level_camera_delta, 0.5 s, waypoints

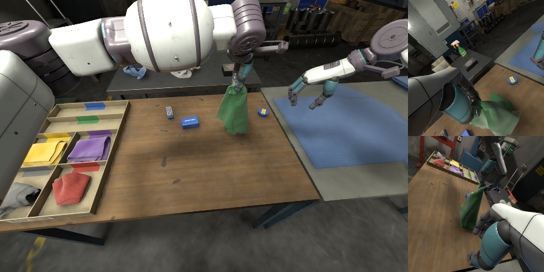R 386 375 476, 0 100 0, -91 0 41, 44, tips 21 26 153, 30 90 154, 6 90 154. L 134 336 528, 0 100 -1, -17 -1 -99, 1, tips 21 -50 152, 31 -72 154, 5 -72 154. Base. Head -6 50. Camera 1409, 0 77 64, 100 0 0

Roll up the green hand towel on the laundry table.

R500500500500500500501t500500500i500500500m500500500 L517549468500500500499t504477491i498517494m501508497 B500500500
